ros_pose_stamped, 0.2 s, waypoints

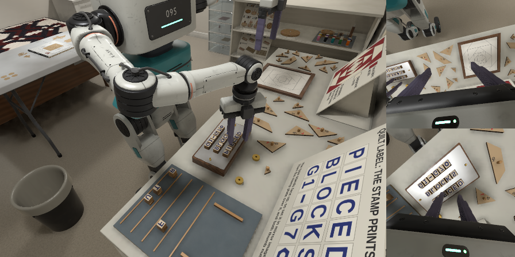R 456 -44 850, 0 0 -100, 62 78 0, 43. L 339 340 1037, 0 0 -100, 0 100 0, 128. Base. Camera 691 -540 1387, -49 56 -67, 77 63 -4
right_pose: {position: {x: 0.4561, y: -0.0436, z: 0.8501}, orientation: {x: -0.330, y: -0.944, z: 0.001, w: 0.001}}
right_gripper: {position: 0.0434}
left_pose: {position: {x: 0.3393, y: 0.3401, z: 1.0371}, orientation: {x: -0.001, y: 1.000, z: 0.000, w: 0.000}}
left_gripper: {position: 0.1280}
base: {forward: 0.0000, left: 0.0000, turn_left: 0.000}

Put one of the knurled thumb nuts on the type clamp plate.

right_pose: {position: {x: 0.4703, y: -0.0415, z: 0.8502}, orientation: {x: -0.259, y: -0.966, z: 0.001, w: 0.000}}
right_gripper: {position: 0.0333}
